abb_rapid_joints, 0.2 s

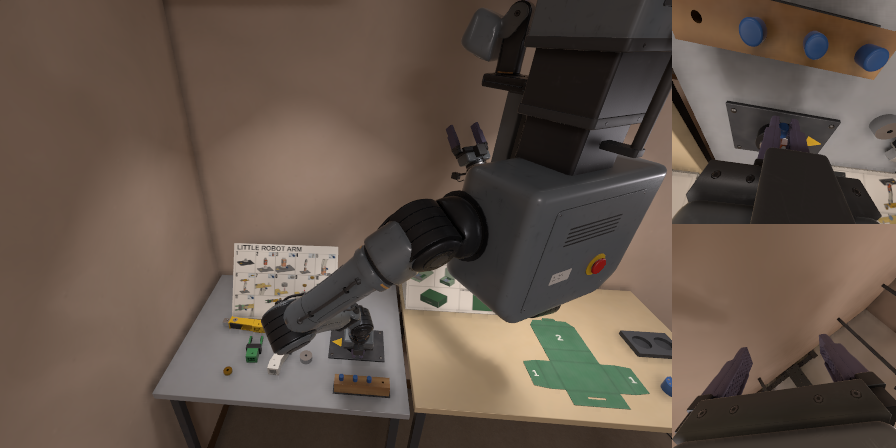R joints 0 -5 3 132 -6 5 -1, 502 -247 735, 68 0 73, 0 100 0, 94. L joints 23 47 -78 97 -26 -42 -105, 328 200 55, 23 -11 -97, 47 88 1, 14. Torso joints 621. Base. Camera -361 591 1017, 79 -35 -50, -40 -92 1
T_ROB_R: MoveAbsJ [0.2,-5.1,3.4,132.0,-5.8,5.0,-1.5], vmax, fine, tool0;
T_ROB_R: g_MoveTo 94.0;
T_ROB_L: MoveAbsJ [23.1,46.9,-78.1,96.5,-26.4,-41.7,-105.3], vmax, fine, tool0;
T_ROB_L: g_MoveTo 14.5;
Set_torso [621.4];
Set_base [0.0,0.0,0.0];

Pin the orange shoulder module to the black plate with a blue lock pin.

T_ROB_L: MoveAbsJ [23.6,46.1,-77.8,95.8,-27.4,-41.9,-105.0], vmax, fine, tool0;
T_ROB_L: g_MoveTo 0.1;
